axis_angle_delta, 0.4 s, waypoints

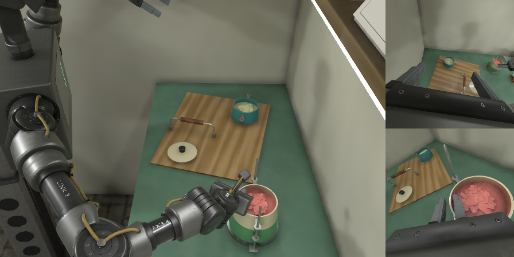R 588 -368 124, 52 64 -56, 73 -68 -10, 18. L 509 292 436, 76 -40 -51, -46 -89 1, 110. Base. Camera 280 -1035 947, 19 75 -63, 97 -26 -1

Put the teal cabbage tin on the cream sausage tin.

right position: 1.0 3.9 5.0; rotation: 0.09 -0.80 -0.60 0.8
left position: 0.0 0.0 0.0; rotation: 0.04 -0.99 -0.12 0.2
base: 0.1 0.0 0.0
